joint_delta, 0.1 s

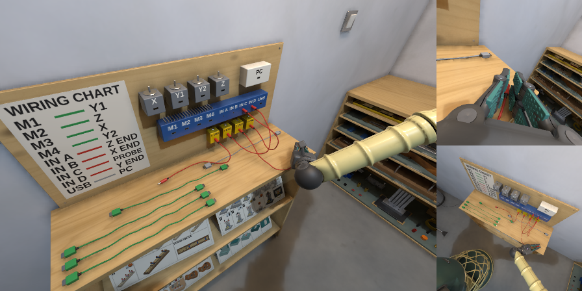R joints 117 71 26 130 4 94 127, 622 -553 830, 64 -71 -29, -74 -68 1, 11. Torso joints 580. Camera 278 96 1387, 64 -42 -64, -55 -84 1

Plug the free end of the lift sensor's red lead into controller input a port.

R520511501510506501481489
